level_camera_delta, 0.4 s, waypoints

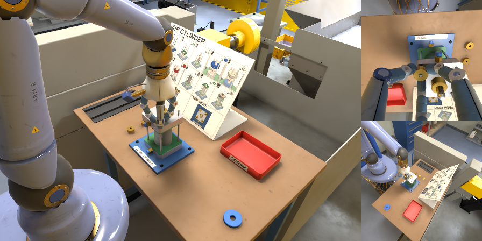R -48 482 587, 0 100 0, -13 0 99, 21, tips 0 -19 146, 14 8 146, -17 9 146. Base. Camera 646, 2 64 77, 100 -3 0

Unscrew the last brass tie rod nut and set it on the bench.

R501499500500464500485t500513494i485491491m516491492 B500500500
